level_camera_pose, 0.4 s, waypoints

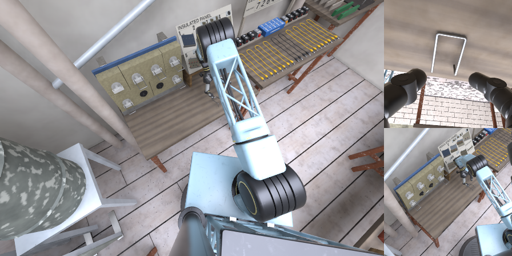R 173 937 708, 37 84 -40, 72 1 69, 54, tips 0 -40 176, 30 122 159, 0 37 178, -30 125 157. Base. Camera 1014, 0 91 42, 100 0 0
R543734427537584460572501569054t500500500i500500500m500500500r500500500 B500500500

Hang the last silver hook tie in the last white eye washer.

R547745422539581457576498565053i500503497
